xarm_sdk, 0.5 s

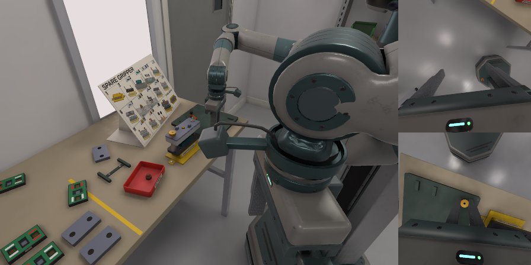R 475 -224 27, 0 0 -100, 42 91 0, 23. L 462 429 276, 0 0 -100, 0 -100 0, 128. Base. Camera 563 588 604, -2 -81 -59, -100 3 -1
right.set_servo_cartesian([474.9, -224.0, 26.8, -179.9, 0.0, 154.9])
right.set_gripper_position(153)
left.set_servo_cartesian([462.1, 428.8, 275.9, 179.9, 0.1, 0.1])
left.set_gripper_position(850)
base.move(0.0, 0.0, 0.0)

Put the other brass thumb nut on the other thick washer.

right.set_servo_cartesian([480.8, -221.4, 60.3, -179.8, 0.0, 163.1])
right.set_gripper_position(0)
left.set_servo_cartesian([462.2, 428.7, 276.0, 180.0, 0.1, 0.1])
base.move(-0.1, -0.1, 0.0)
